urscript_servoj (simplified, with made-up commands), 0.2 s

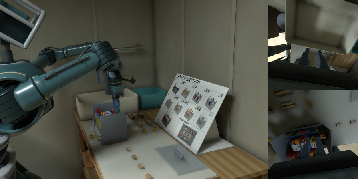R joints 113 -4 -112 76 -61 74 70, 444 84 929, -1 0 -100, 3 -100 0, 20. L joints 121 67 -112 85 102 -98 -74, 461 442 1000, 0 -1 -100, 100 0 0, 28. Torso joints 322. Base. Camera 158 -999 1289, 32 92 -23, 94 -34 -5
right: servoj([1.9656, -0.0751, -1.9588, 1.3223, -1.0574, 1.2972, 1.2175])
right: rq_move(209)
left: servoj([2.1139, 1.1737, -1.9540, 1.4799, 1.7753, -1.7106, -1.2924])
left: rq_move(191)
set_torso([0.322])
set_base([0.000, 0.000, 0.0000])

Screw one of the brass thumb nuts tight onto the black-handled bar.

right: servoj([2.0006, -0.0956, -2.0121, 1.3196, -0.9965, 1.2657, 1.6485])
right: rq_move(255)
left: servoj([2.1137, 1.1733, -1.9539, 1.4787, 1.7756, -1.7109, -1.2931])
set_base([0.000, 0.000, 0.0004])
